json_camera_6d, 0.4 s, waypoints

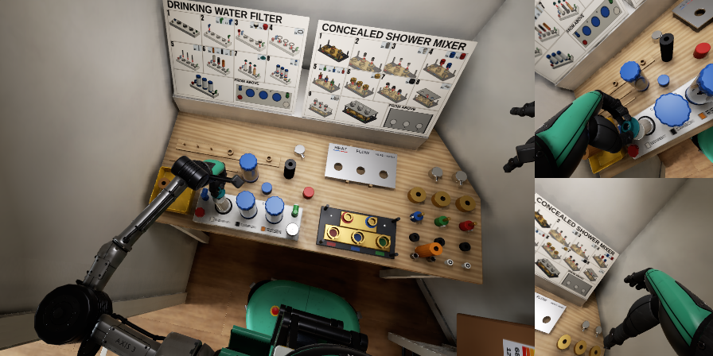R 489 -77 609, 7 12 99, 25 -96 10, 96, tips 15 -12 123, 21 106 124, 4 106 125, -13 107 122, -28 104 102. L -144 32 888, -4 62 78, -18 77 -62, 16, tips 15 -31 124, 24 -62 125, 6 -63 125, -10 -42 58, -21 -41 52. Base. Camera 1023, -1 -32 -95
{"right": {"position": [0.489, -0.077, 0.609], "rotation": [-0.967, -0.236, 0.094, 0.246, -0.964, 0.103], "gripper": 0.096, "thumb": [0.015, -0.012, 0.123], "index": [0.021, 0.106, 0.124], "middle": [0.004, 0.106, 0.125], "ring": [-0.013, 0.107, 0.122], "little": [-0.028, 0.104, 0.102]}, "left": {"position": [-0.144, 0.032, 0.888], "rotation": [0.982, 0.169, -0.079, -0.181, 0.767, -0.615], "gripper": 0.016, "thumb": [0.015, -0.031, 0.124], "index": [0.024, -0.062, 0.125], "middle": [0.006, -0.063, 0.125], "ring": [-0.010, -0.042, 0.058], "little": [-0.021, -0.041, 0.052]}, "base": [0.000, 0.000, 0.000]}

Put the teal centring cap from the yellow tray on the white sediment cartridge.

{"right": {"position": [0.489, -0.078, 0.609], "rotation": [-0.967, -0.236, 0.094, 0.246, -0.964, 0.103], "gripper": 0.096, "thumb": [0.015, -0.012, 0.123], "index": [0.021, 0.106, 0.124], "middle": [0.004, 0.106, 0.125], "ring": [-0.013, 0.107, 0.122], "little": [-0.028, 0.104, 0.102]}, "left": {"position": [-0.144, 0.034, 0.889], "rotation": [0.983, 0.169, -0.078, -0.181, 0.767, -0.615], "gripper": 0.001, "thumb": [0.015, -0.037, 0.123], "index": [0.023, -0.059, 0.125], "middle": [0.006, -0.060, 0.124], "ring": [-0.011, -0.043, 0.057], "little": [-0.021, -0.042, 0.052]}, "base": [0.000, 0.000, -0.001]}
